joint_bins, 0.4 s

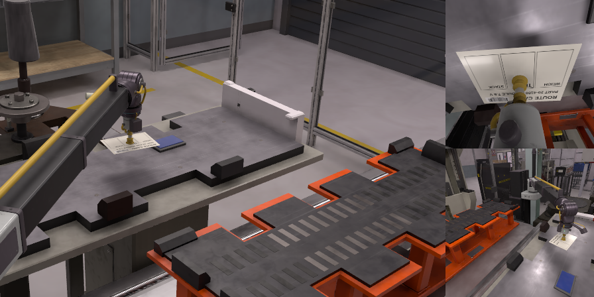R joints 53 93 300 300 0 -93 -53, 696 -864 987, 0 0 -100, 0 -100 0, 0. Torso joints 630. Camera -806 154 1847, 66 -61 -43, -66 -75 6

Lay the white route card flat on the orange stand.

135 134 123 123 128 122 121 0 128
